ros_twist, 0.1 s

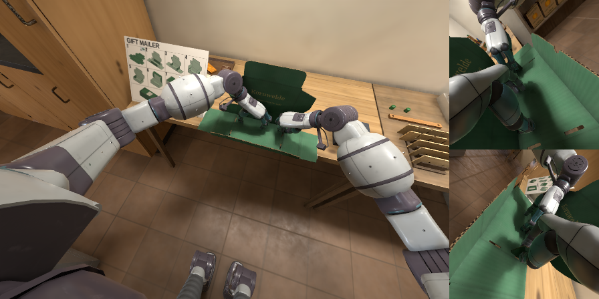R 706 -96 819, 35 4 -94, 14 99 9, 0, tips 20 45 152, 29 62 154, 6 64 153. L 713 53 803, 15 -2 -99, -2 100 -2, 84, tips 19 -5 153, 29 -107 155, 6 -111 154. Base. Head 18 59. Camera 169 20 1437, 49 16 -86, 31 -95 0

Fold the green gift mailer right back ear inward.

right_twist: {linear: {x: 0.006, y: 0.005, z: -0.056}, angular: {x: 0.07, y: 0.11, z: -0.05}}
right_gripper: {position: 0.000}
right_thumb: {thumb_x: 0.000, thumb_y: 0.000, thumb_z: 0.000}
right_index: {index_x: 0.000, index_y: 0.000, index_z: 0.000}
right_middle: {middle_x: 0.000, middle_y: 0.000, middle_z: 0.000}
left_twist: {linear: {x: 0.000, y: 0.000, z: 0.000}, angular: {x: 0.00, y: 0.00, z: 0.00}}
left_gripper: {position: 0.085}
left_thumb: {thumb_x: 0.000, thumb_y: 0.000, thumb_z: 0.000}
left_index: {index_x: 0.000, index_y: 0.000, index_z: 0.000}
left_middle: {middle_x: 0.000, middle_y: 0.000, middle_z: 0.000}
cmd_vel: {linear: {x: 0.000, y: 0.000}, angular: {z: 0.00}}
head: {pan: 0.00, tilt: 0.00}
